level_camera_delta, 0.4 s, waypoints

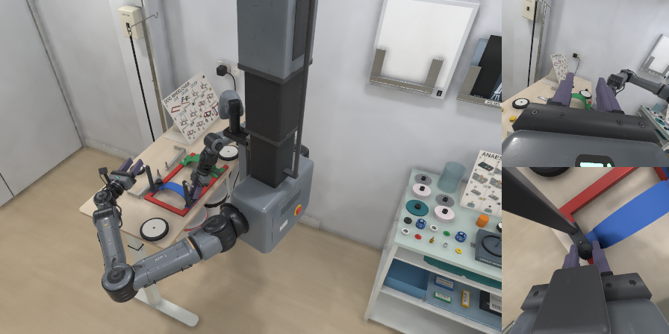R -286 1291 1274, -39 87 -30, -61 0 80, 28. L -482 987 1159, 34 -13 93, 92 -16 -36, 43. Base. Camera 2228, 0 66 75, 100 1 0

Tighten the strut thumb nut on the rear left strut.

R498500501500555501514 L500500500 B500500500
